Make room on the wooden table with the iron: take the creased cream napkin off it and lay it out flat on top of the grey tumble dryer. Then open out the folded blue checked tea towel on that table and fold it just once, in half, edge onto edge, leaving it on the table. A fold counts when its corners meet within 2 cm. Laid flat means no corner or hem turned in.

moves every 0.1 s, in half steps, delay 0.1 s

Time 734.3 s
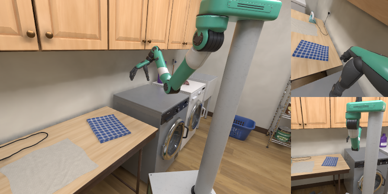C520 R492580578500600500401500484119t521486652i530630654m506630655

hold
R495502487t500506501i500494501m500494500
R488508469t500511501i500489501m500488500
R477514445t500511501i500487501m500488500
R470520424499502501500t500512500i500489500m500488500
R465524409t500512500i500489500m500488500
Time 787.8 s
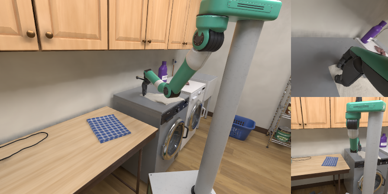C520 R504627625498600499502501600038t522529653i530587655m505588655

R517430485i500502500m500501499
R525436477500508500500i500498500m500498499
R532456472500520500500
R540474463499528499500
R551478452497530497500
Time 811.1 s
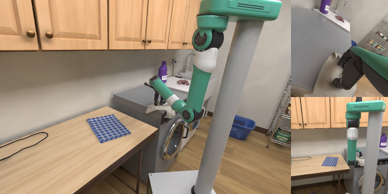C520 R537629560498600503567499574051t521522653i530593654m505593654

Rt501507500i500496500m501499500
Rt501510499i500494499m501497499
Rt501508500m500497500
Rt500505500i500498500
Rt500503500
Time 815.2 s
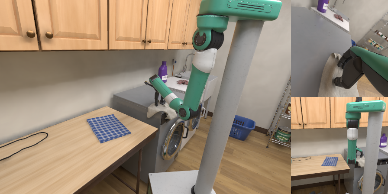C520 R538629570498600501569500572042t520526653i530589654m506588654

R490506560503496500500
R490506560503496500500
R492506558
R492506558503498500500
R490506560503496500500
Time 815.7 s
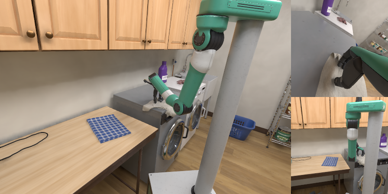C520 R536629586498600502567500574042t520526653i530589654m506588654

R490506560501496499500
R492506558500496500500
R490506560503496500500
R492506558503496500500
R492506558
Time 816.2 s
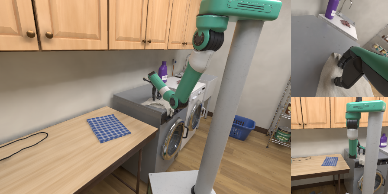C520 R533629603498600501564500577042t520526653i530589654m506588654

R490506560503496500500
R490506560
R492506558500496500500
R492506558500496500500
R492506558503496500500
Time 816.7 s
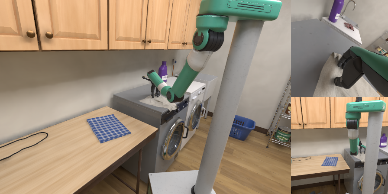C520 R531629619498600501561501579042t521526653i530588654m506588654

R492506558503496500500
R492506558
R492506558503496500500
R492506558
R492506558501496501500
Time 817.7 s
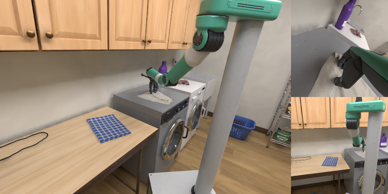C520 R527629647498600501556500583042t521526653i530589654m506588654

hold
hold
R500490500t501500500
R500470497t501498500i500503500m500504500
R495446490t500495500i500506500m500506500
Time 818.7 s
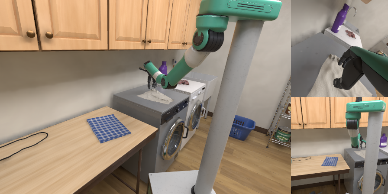C520 R520610634498600503563499578056t521520653i530596654m506596654

R461468428497516497500
R463470437496514499500
R472478451496512499500
R481484468
R492492485499504499500
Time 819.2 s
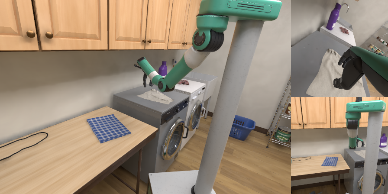C520 R511603619500600501571499570056t521520653i530596654m506596654

hold
hold
hold
R497504500500492500500t500503500i500498500m500497500
R496508502500484500500t500504500i500499500m500499500
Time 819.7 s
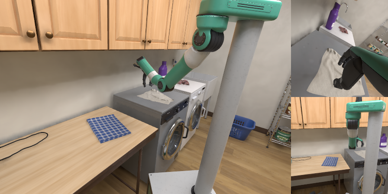C520 R511603619500600501570499571055t521520653i530596654m506596654

R496512502500476500500t501512499i500494500m500497500
R496516502499470501500t500501500i500500501m500499500
R496518502500466503500t500508499i500495500m500496499
R494518503501466501500t499495500i500501500m500499500
R496518502501466501500
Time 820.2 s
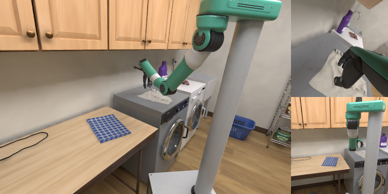C520 R510608619499600501547500588043t522529652i530591654m506592654

R494518500501466501500t500494501m500501501
R494518500500466503500
R494518503499466501500
R496518504500468500500
R494518503501466501500
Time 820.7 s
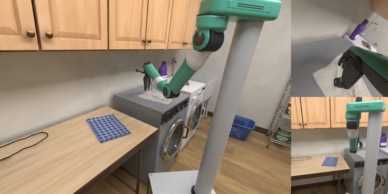C520 R508613620499600500516500599050t521522653i530593654m506593655

R496518502500466503500
R497518500500468503500
R496526502500472503500
R496536502501478501500
R497544500500488500500
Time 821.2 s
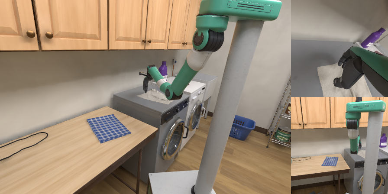C520 R506620620498600500487500599050t521523653i530593654m506593655

R500548500
R500540500
R501526499
R500510500
hold
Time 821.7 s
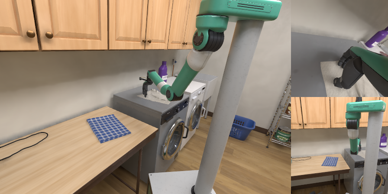C520 R506629620498600499486500599050t521523653i530593654m506593655

hold
Rm500501500
R503500500
R518504504
R537506510
R551508516m500501500
R558510517
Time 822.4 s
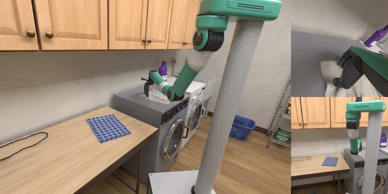C520 R513629623497600500486500599050t522522653i530593654m506593654

R561510517
R563512515
R563512515t498501499
R563512515
R561512514t497500500
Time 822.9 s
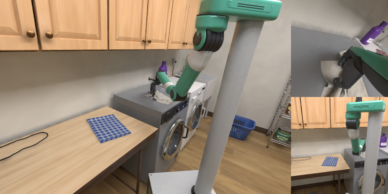C520 R530629627497600500486500599049t522523653i530593654m506593654

R564512514m500502501
R563512515500498500500
R563512515
R563512515
R563512515
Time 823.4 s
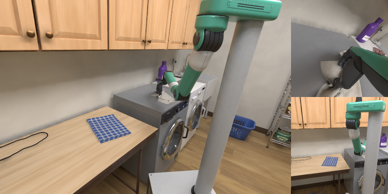C520 R546629632497600500485500599049t522523653i530593654m506593654

R563512515t498499500m500502501
R563512515
R563512515
R561512514
R563512515
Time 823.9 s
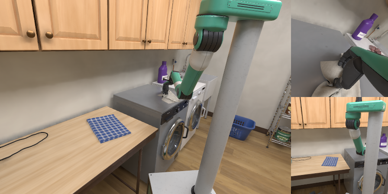C520 R563629637497600500485500599050t522523653i530593654m506593654

R563512515t498500500
R561512514m499502501
R563512515
R563512515m499502502
R561512514
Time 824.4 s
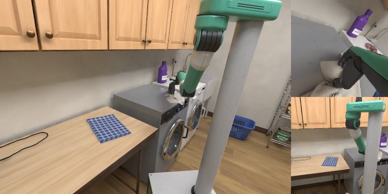C520 R580629642497600500485499599050t521523653i530593654m506593654

R561512514
R563512515499498499500
R561512514
R561512514
R561512514t500500501
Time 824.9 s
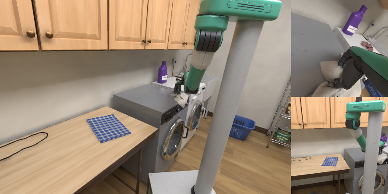C520 R596629646497600501484499599050t520523653i530593654m506593655

R561512514
R553512511
R543512507
R524512504
R508512500
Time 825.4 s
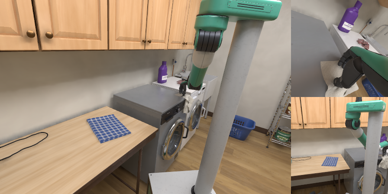C520 R609629650497600500484499599050t521523654i530593654m505593655

Rm500503500
Rt499500499
hold
Rt499500499
Rm500501501
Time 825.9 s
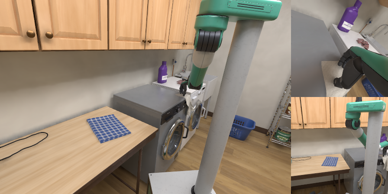C520 R609629650498600500484500599051t521522653i530593654m506594654

hold
hold
Rt500503500i500499500m500500501
Rt501507500i500496500m500498500
Rt501509499i500495499
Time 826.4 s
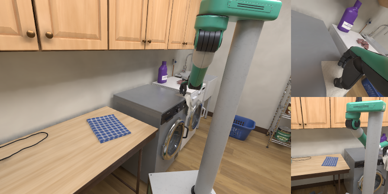C520 R609629650498600500484499599048t521524653i530592654m506593654

Rm500497499
Rt500504500i500498500m500498500
R498510496t500500501
Rt500499501i500500501
Rm500499500
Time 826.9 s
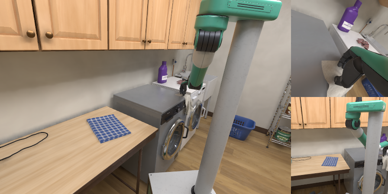C520 R609629650498600500484500599039t522530653i530588654m506591654

Rm500498500
hold
hold
hold
hold
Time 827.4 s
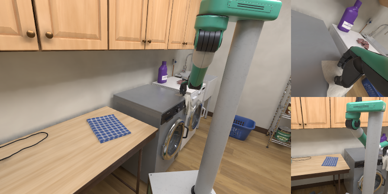C520 R609629650497600500484500599038t522530653i530588654m506589654

hold
R491510495
R483510492
R479510491
R476510491
R466510490
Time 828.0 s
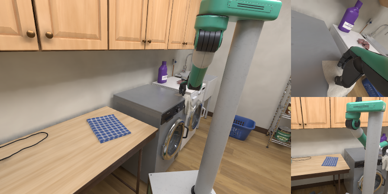C520 R606629649498600500484500599038t520530653i529588654m506589654

R454510490
R447510489
R445510489
R443510487
R443510487
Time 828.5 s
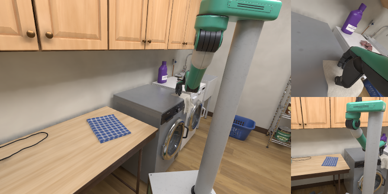C520 R594629647498600500484500599039t520529653i529588654m506589654

R443510487
R440510488
R440510488
R443510487
R443510487
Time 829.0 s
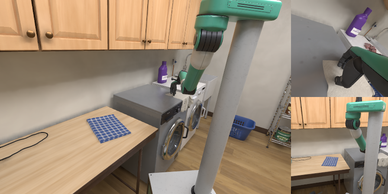C520 R579629644498600500484500599039t520529653i529588654m506589654

R443510487
R443510487
R443508487
R442510486
R443508487
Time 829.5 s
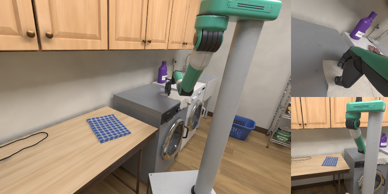C520 R564629642498600500484500599039t520529653i529588654m506589654

R443508487
R442508489
R443510487
R443510487
R442508486
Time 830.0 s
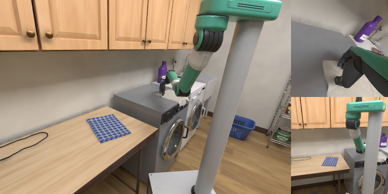C520 R549629640498600500484500599039t520529653i529588654m506589654

R443508487
R443508487
R443508487
R445510489
R445510489
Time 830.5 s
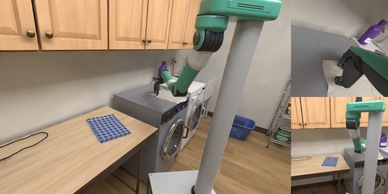C520 R534629638498600500484500599039t520529653i529588654m506589654

R443508487
R443508487
R443508487
R444508486
R449508487
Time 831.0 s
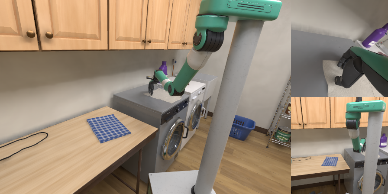C520 R519629635498600500484500599039t520529653i529588654m506589654

R456508491
R470510494
hold
hold
hold
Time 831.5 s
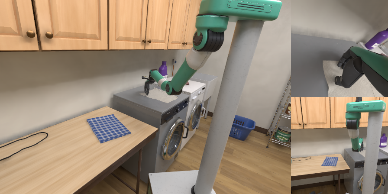C520 R511629634498600500484500599039t520529653i529588654m506589654

R498488496
R503464497
R517442502500502500500t500496500i500502500m500502500
R530436506500508500500t500494500i500505500m500505500
R530450506500518500500
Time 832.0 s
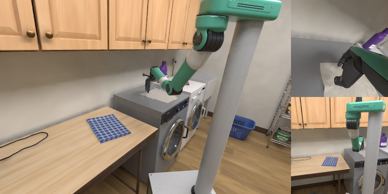C520 R515618635497600500487500599044t521526653i530590655m506591654

R527472506499530499500
R534484508499534499500
R541486509500534497500
R547486511500534497500
R547486511499534499500
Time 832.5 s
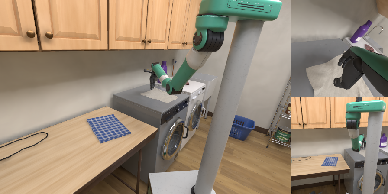C520 R525613637498600500518500598050t521523653i530593655m506594654

R550486511499536499500
R550486511500536497500
R550486511500534497500
R548488510500534497500
R547488509500532497500
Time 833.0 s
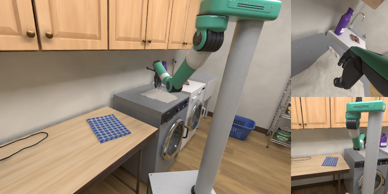C520 R539609640499600500550500587050t521523653i530593655m506594654

R544488509499530499500
R534490508499524499500
R523494505500516497500
R510496501501508499500
R503498500500502500500
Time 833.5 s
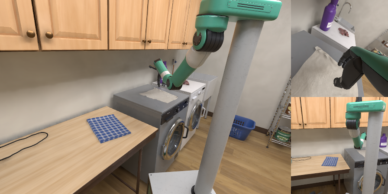C520 R548607641500600500566500575050t521523653i530593655m506594654

hold
hold
R499502499500492500500t500498500i500502500m500502500
R496504496500486500500t500496500i500504500m500504500
R493508493500478500500
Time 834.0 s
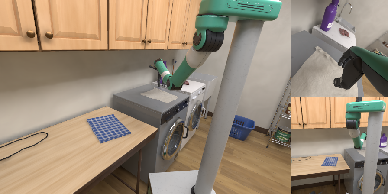C520 R547607641500600500562500579053t521521653i530595655m506595654

R491510492501472501500
R493510490501470501500
R490510490501468501500
R490510490500466500500
R493510490500468500500
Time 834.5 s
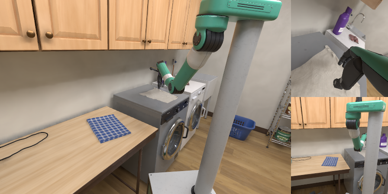C520 R544610638500600500535500594058t521519653i530597655m506597654

R493510490500468503500
R491512489500468503500
R491510492501468501500
R491510492501468501500
R491510489499468501500
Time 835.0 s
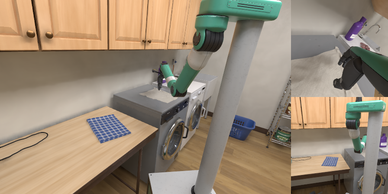C520 R542613636499600501505499600058t521519653i530597655m506597654

R491510489499468501500
R491510492501468501500
R491510492501468501500
R491510492499468501500
R493512490499468501500
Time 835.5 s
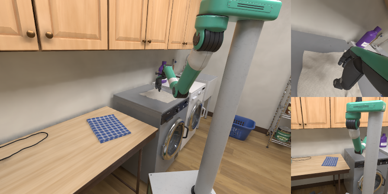C520 R539616633498600500473500596058t521519653i530597655m506597654

R493510490501468501500
R493510493500470503500
R493518493499474501500
R493526493500478500500
R494536495500488500500
